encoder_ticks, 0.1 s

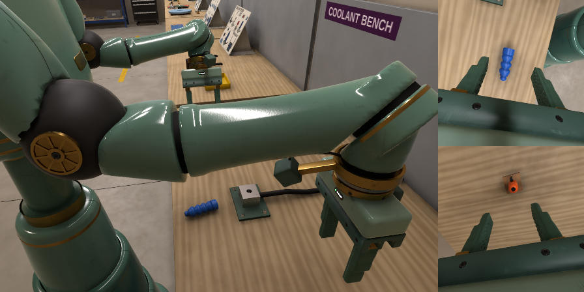R joints 28 8 7 68 44 -119 36, 477 -335 1057, 0 0 -100, 9 100 0, 60. L joints 11 -3 10 86 63 -126 124, 387 193 1031, -3 -40 -91, -100 7 0, 66. Torso joints 641. Base. Camera 272 -537 1388, 17 82 -54, 97 -23 -3
2367,2135,2126,2817,2544,698,2456,60,2172,2013,2162,3022,2765,618,3459,66,641,0,0,2048

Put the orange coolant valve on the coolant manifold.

2367,2125,2141,2827,2535,687,2452,60,2171,2009,2166,3033,2770,602,3469,66,617,0,0,2048
